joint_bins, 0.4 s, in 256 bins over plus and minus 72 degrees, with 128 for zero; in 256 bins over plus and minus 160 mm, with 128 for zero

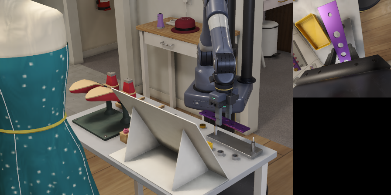R joints -20 39 78 0 62 -40, 522 165 905, 0 -1 -100, -87 50 0, 40. Torso joints 455. Camera 2017 480 1663, -85 -35 -40, -36 93 -6

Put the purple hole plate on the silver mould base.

122 133 124 128 126 133 69 128
